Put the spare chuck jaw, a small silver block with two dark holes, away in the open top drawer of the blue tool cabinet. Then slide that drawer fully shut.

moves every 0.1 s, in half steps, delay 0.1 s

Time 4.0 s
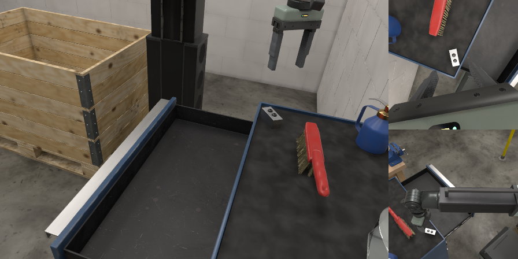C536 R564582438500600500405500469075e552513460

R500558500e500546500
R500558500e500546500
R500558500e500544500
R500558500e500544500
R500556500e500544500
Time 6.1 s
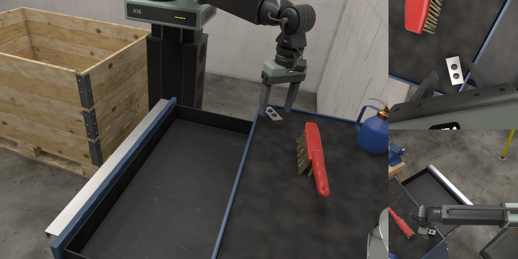C536 R564617438500600500405500469075e552549460

R499526502e500526500
hold
R500500500
hold
hold
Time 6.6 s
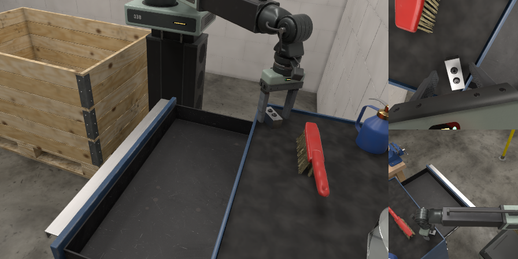C536 R564622438500600500405500469075e552555460

R495500501500500500473
R492500502500502500460
R495500501500502500460
R497500501500500500460
R500500500500500500460
R500500500500500500465
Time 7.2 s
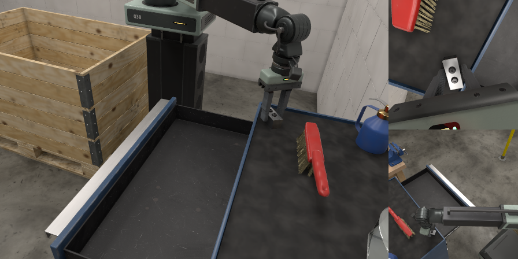C536 R563622438500600500405500470035e551555460

hold
hold
hold
hold
hold
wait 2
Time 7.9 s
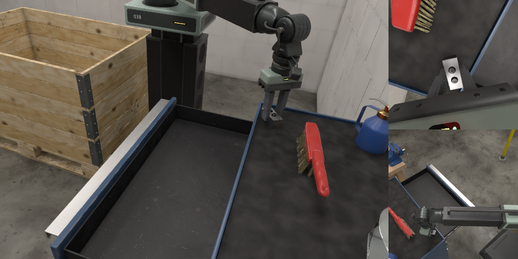C536 R563622438500600500405500470030e551555460

R500494500
R500482500e500482500
R500466500e500468500
R500456500e500458500
R500460500e500460500
R500474500e500476500
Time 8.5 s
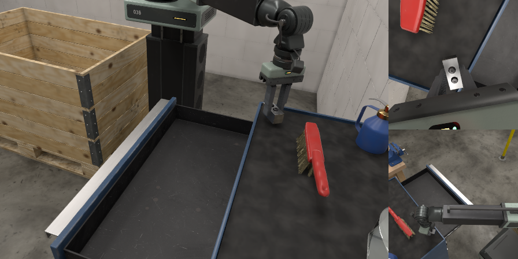C536 R563616438500600500405500470030e551549460

hold
hold
hold
R476500502500510500500
R448500501500520500500
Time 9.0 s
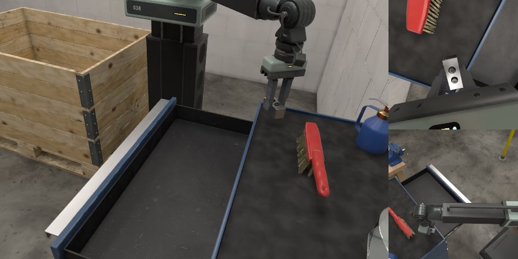C536 R563613438500600500405500470030e551546460

R423498503500526500500
R410500501500532500500
R403500502500534500500
R401500501502536501500
R403500502502536501500
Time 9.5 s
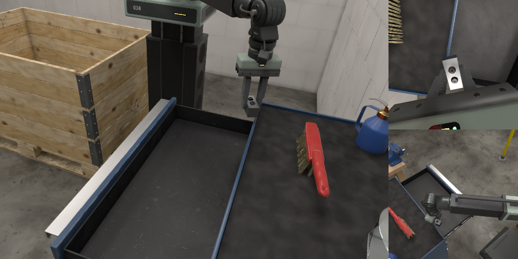C536 R543613438501600500400501495030e533546462

R405500503499534502500
R410500501499532502500
R422500502502528501500
R441500501502522501500
R460500501499516502500
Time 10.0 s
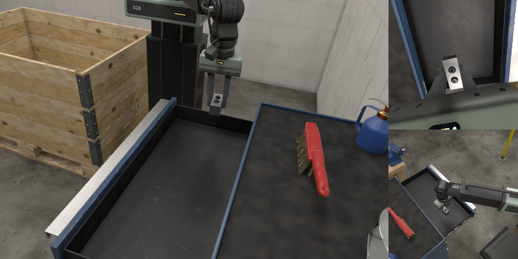C536 R519613439501600500403501525030e512546463

R479500499
hold
R500500500
hold
hold
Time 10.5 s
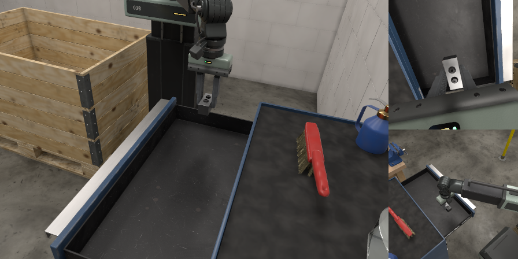C536 R513613439500600500405500532030e507546463

hold
R500502500
R500512500e498514499
R500526500e498528499
R500540500e498538499
R500550500e498544499
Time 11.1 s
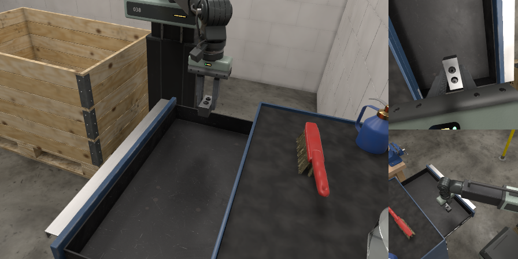C536 R513615439500600500405500532030e507548463

R500558500e500546500
R500558500e500546500
R499556502e500544500
R499556502e500544500
R500558500e498544499
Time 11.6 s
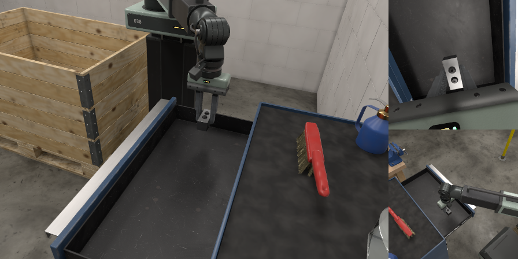C536 R513628439500600500405500532030e507561463

R500556500e499544497
R500556500e501544498
R500556500e500544500
R500556500e501544498
R500552500e500544500
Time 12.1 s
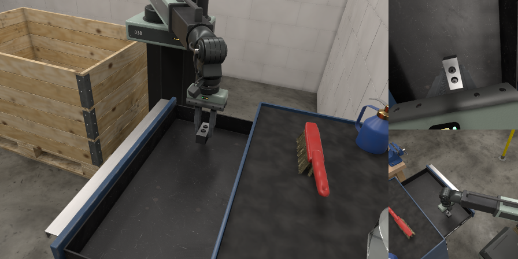C536 R513640439500600500405500532030e507573463

R500544500e500544500
R500528500e500530500
Re500512500
hold
R500500500
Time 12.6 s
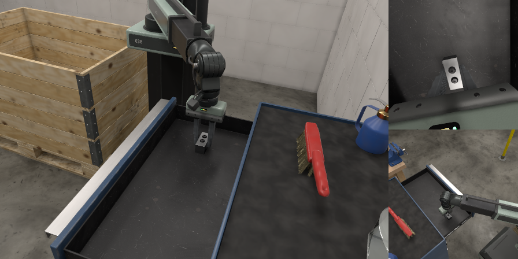C536 R513649439500600500405500532030e507582463

hold
hold
R500502500500500500525
hold
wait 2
R500500500
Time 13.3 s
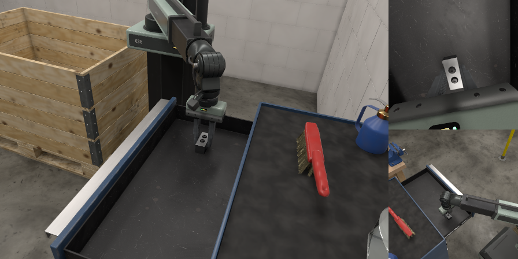C536 R513649439500600500405500532045e507582463

hold
hold
hold
hold
R500494500e501494498
R500480500e501480498
